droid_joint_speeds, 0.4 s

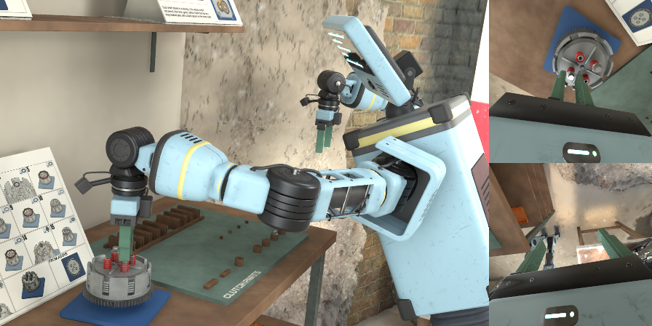R joints 138 70 -91 115 -74 104 -140, 417 -358 193, 0 0 -100, 11 -99 0, 100. L joints 132 78 -97 74 -89 99 24, 460 624 127, 0 0 -100, 48 -88 0, 19. Torso joints 412. Base. Camera -226 1566 602, 42 -88 -24, -89 -45 9

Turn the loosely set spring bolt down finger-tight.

[-0.07, 0.00, 0.10, 0.00, -0.01, 0.04, 0.01, 0.09, -0.07, 0.00, 0.11, -0.01, -0.02, 0.04, 2.02, 0.83, -0.003, 0.000, 0.000, 0.000]
